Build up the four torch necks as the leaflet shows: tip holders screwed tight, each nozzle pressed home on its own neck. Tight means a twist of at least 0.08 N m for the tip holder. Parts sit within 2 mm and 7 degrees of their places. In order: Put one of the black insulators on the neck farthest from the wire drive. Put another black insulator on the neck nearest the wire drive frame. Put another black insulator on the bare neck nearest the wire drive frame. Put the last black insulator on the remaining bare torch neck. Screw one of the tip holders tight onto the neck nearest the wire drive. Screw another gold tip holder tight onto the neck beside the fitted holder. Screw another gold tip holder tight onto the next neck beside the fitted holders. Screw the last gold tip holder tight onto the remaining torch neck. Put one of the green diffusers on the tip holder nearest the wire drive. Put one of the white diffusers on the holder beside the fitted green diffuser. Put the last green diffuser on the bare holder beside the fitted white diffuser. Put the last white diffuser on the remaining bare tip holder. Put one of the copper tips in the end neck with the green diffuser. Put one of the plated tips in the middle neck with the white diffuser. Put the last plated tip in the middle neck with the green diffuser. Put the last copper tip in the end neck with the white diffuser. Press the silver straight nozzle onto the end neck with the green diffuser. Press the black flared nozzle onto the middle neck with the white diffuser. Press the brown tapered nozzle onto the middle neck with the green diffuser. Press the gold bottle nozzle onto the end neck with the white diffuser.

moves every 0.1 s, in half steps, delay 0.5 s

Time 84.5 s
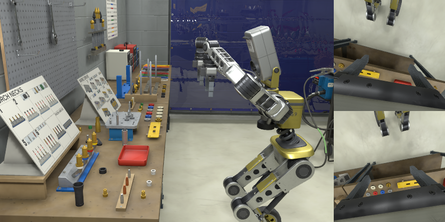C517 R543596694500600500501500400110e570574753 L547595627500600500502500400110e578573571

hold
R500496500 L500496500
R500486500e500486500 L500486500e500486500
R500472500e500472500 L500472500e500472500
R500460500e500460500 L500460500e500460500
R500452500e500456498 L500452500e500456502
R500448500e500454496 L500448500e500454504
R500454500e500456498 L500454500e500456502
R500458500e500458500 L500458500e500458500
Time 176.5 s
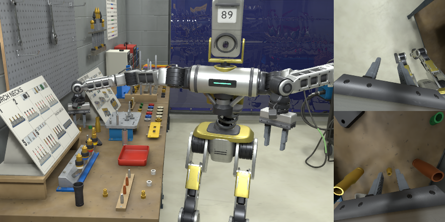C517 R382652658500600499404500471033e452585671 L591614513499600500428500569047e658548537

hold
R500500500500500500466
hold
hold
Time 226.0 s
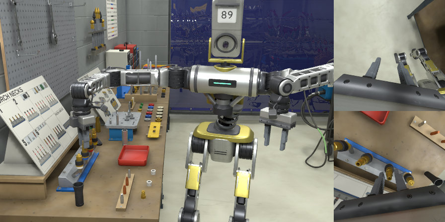C517 R418626539500600500564500423027e434573609 L591614513499600500428500569047e658548537

R500500500500546500500
R500500500500586500500
R500500500500604500500e502494500
R500502500500608500500
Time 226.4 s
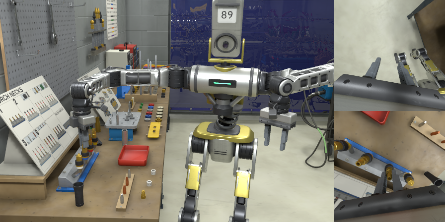C517 R418626539500600500564500423015e434573609 L591614513499600500428500569047e658548537

R500502500500610500500
R500502500500610500500
R500502500500610500500
R500502500500610500500
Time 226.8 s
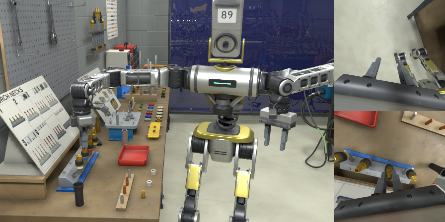C517 R418626539500600500528500404015e434573609 L591614513499600500428500569047e658548537

R500502500500610500500
R500502500500610500500e502496500
R500502500500610500500
R500502500500608500500
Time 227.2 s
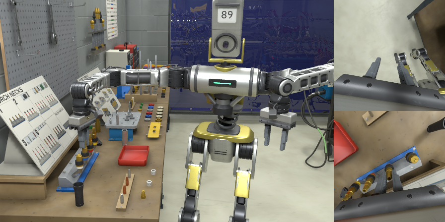C517 R418626539500600500450500413015e434573609 L591614513499600500428500569047e658548537

R498502500500608500500
R498502500498610500500
R498502500498610500500
R498502500500610500500e502496500
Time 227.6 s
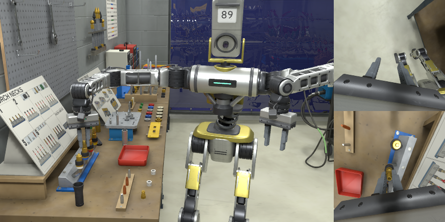C517 R418626539500600500403500476015e434573609 L591614513499600500428500569047e658548537

R498502500500610500500
R498502500500610500500
R498502500500610500500
R498502500500610500500
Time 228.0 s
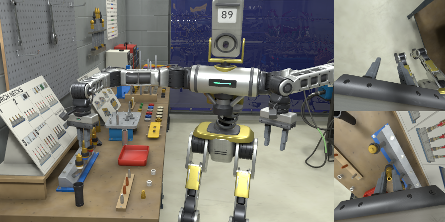C517 R418626539500600499415500553015e434573610 L591614513499600500428500569047e658548537

R498502500500610500500
R498502500500610500500e502496500
R498502500500610500500
R498502500500610500500
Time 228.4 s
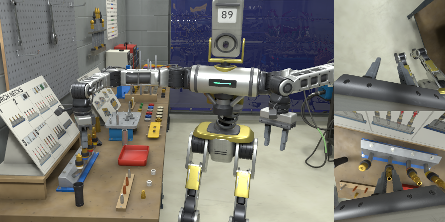C517 R418626539499600500480500598015e434573609 L591614513499600500428500569047e658548537

R498502500498610500500
R498502500498602500500
R498502500500566500500
hold
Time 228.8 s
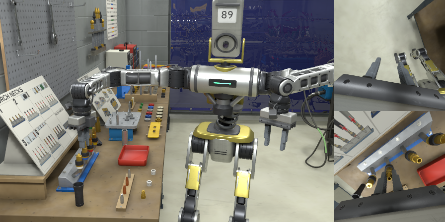C517 R418626539499600500557500582015e434572609 L591614513499600500428500569047e658548537

hold
hold
R500502500500500500515
R500502500500500500512
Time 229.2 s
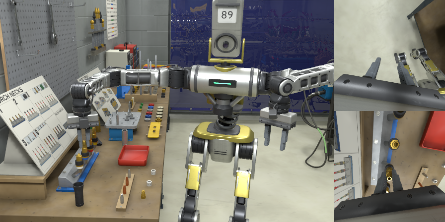C517 R418626539500600500598500522015e434573609 L591614513499600500428500569047e658548537

hold
R500498500
R500498500500474500500
R500500500500432500500e502492500
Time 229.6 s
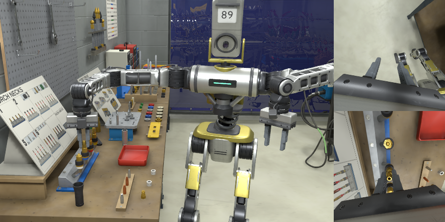C517 R418626539500600500599500516024e434573609 L591614513499600500428500569047e658548537

R500500500500402500500
R500498498500392500500
R500500500500390500500
R500502500500390500500
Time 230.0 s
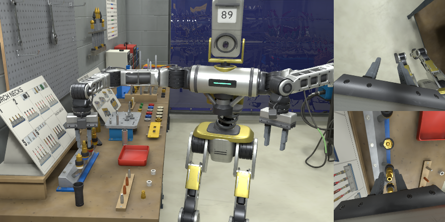C517 R418627539500600500598500518027e434573609 L591614513499600500428500569047e658548537

R500500502500390500500
R500500500500390500500
R500500500500392500500
R500500500500392500500
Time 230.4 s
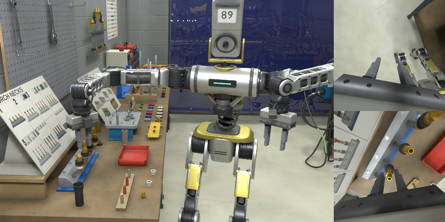C517 R418627539500600500555500584027e434572609 L591614513499600500428500569047e658548537

R500500500500390500500e500494502 Le500500500
R500500500500390500500
R500500500498390500500
R500500500498390500500
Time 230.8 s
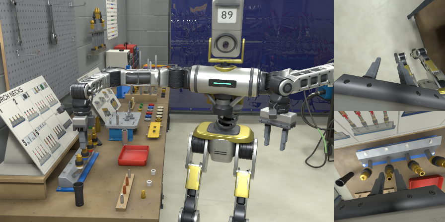C517 R418627539500600500478500598027e434573609 L591614513499600500428500569047e658548537

R500500500500390500500
R500500500500390502500
R500500500500390502500
R500500500500392500500
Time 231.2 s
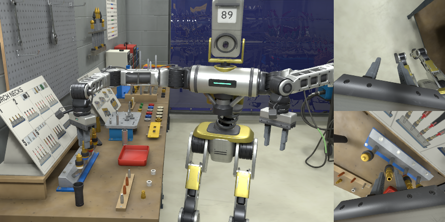C517 R418627539500600500414500551027e434572609 L591614513499600500428500569047e658548537

R500500500500392500500e502494500
R500500500500390500500
R500500500500390500500
R500500500502390500500
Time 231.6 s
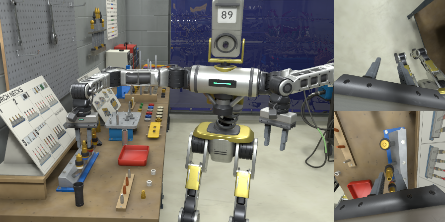C517 R418627539500600499404499474027e434573610 L591614513499600500428500569047e658548537

R500500500500390500500
R500500500500390500500
R500500500500390500500
R500500498500390500500
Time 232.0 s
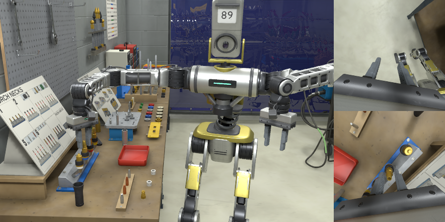C517 R418627539500600499452500412027e434573610 L591614513499600500428500569047e658548537

R500500500500416500500
R500500500500458500500
hold
R500500500
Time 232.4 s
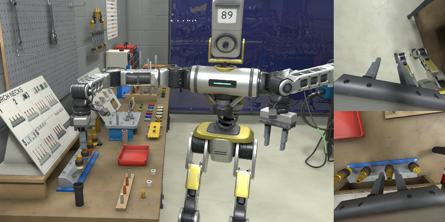C517 R418627539500600500521500402027e434573610 L591614513499600500428500569047e658548537

R500500500500500500473
hold
hold
hold
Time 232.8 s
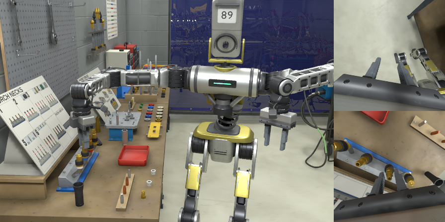C517 R418627539500600500564500423027e434573609 L591614513499600500428500569047e658548537

R500500500500526500500e502492500
R500500500500570500500
R500500500500602500500
R500500500500612500500
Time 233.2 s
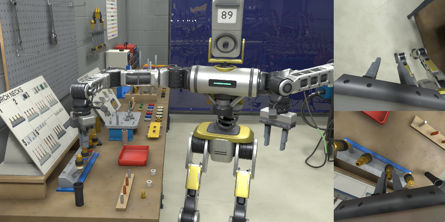C517 R418627539500600500564500423015e434573609 L591614513499600500428500569047e658548537

R500500500500612500500
R500500500500612500500
R500500500500614500500
R500500500500614500500e502492500
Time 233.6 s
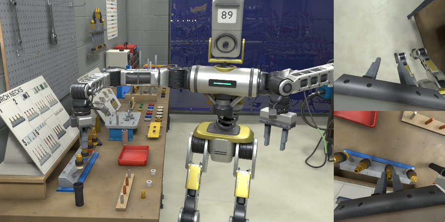C517 R418627539500600500526500403015e434573609 L591614513499600500428500569047e658548537

R500500500500614500500
R500500500500614500500
R500500500500614500500
R500500500500614500500
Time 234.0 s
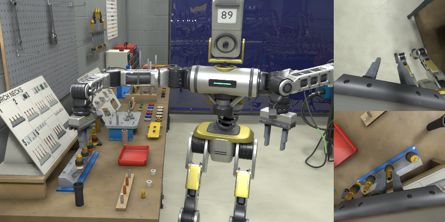C517 R418627539500600500456500410015e434573609 L591614513499600500428500569047e658548537

R500500500498612500500
R500500500498612500500
R500500500500614500500
R500500500500614500500
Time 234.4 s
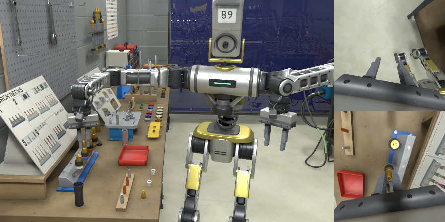C517 R418627539500600500401500483015e434572609 L591614513499600500428500569047e658548537

R500500500500614500500e502494500
R498500500500614500500
R498500500500614500500
R498500500500614500500
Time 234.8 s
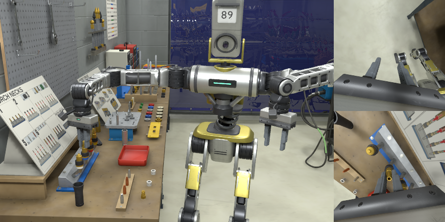C517 R418627539500600499421500561015e434573609 L591614513499600500428500569047e658548537

R498500500498614500500
R498500500498612500500
R498500500500612500500
R498500500500614500500
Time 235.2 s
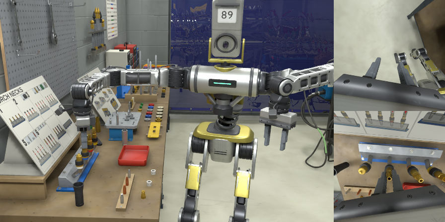C517 R418627539499600500493500600015e434572609 L591614513499600500428500569047e658548537

R498500500500590500500e502494500
R498500500500546500500
R500500500
hold
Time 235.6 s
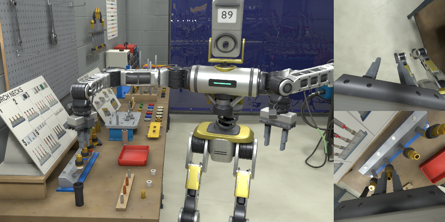C517 R418627539499600500560500580015e434573609 L591614513499600500428500569047e658548537

hold
R500500500500502500517
hold
hold
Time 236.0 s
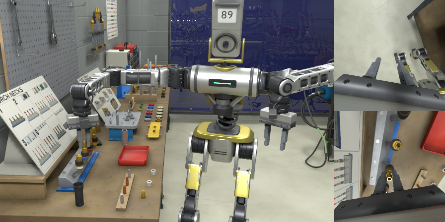C517 R418627539499600500591500541017e434572609 L591614513499600500428500569047e658548537

hold
R500490500
R500472500500498500500
R509458487498484500500
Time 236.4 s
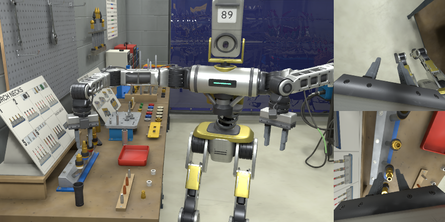C517 R418627539500600500592500540034e434572609 L591614513499600500428500569047e658548537

R524456463500462500500
R542474441500446500500
R555504423500440500500
R563524420500440500500
R569532422500440500500
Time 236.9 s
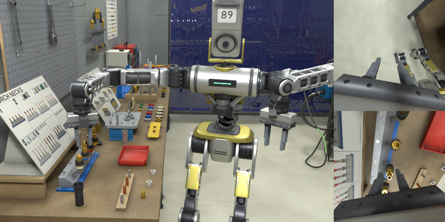C517 R418623539500600500591500542034e434571609 L591614513499600500428500569047e658548537

R575534429500440502500
R580538435500440502500
R584540443500440500500
R587540449500440500500
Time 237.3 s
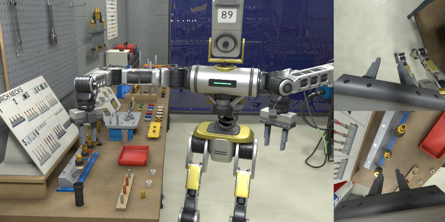C517 R428620526500600500568500573034e438570595 L591614513499600500428500569047e658548537

R589540456498440500500e531508454
R593540462498438500500e533508456
R592540470500440500500e535516458
R592544476500442500500
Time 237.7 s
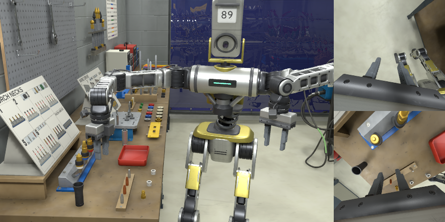C517 R444628511499600500530500596034e445573582 L591614513499600500428500569047e658548537

R573546481500450500500
R543546491500462500500
R516536497500478500500
R504520500
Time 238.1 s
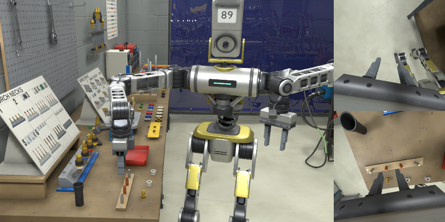C517 R464636502499600500484500599034e452576572 L591614513499600500428500569047e658548537

R500508500498498498500
hold
R500498500500500500500
hold
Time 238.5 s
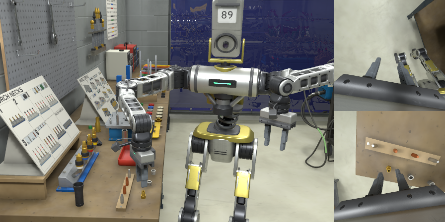C517 R477646499499600500453500588034e457581567 L591614513499600500428500569047e658548537

hold
R500512500
R500526500
R500536500
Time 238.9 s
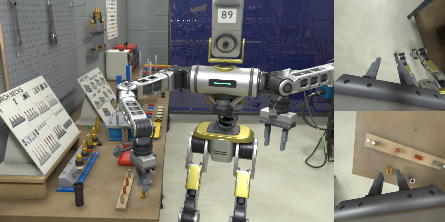C517 R477648499500600499451501587034e457581568 L591614513499600500428500569047e658548537

R500536500500498500500
R500528500
R500516500
R500508500
